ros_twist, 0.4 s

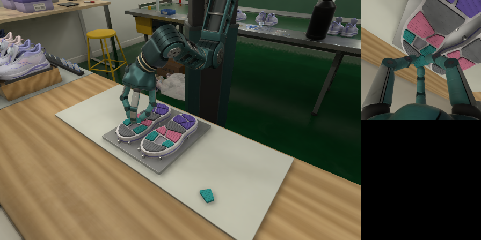R 366 -381 914, 20 -25 -95, 67 74 -5, 23, tips 0 -19 152, 17 10 152, -18 10 152. Base. Camera 934 -347 1300, -79 15 -59, 19 98 -1

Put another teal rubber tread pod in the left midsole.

twist: {linear: {x: -0.045, y: -0.020, z: -0.052}, angular: {x: 0.48, y: 0.51, z: 0.73}}
gripper: {position: 0.008}
thumb: {thumb_x: 0.000, thumb_y: 0.000, thumb_z: 0.000}
index: {index_x: 0.000, index_y: 0.000, index_z: 0.000}
middle: {middle_x: 0.000, middle_y: 0.000, middle_z: 0.000}
cmd_vel: {linear: {x: 0.000, y: 0.000}, angular: {z: 0.000}}
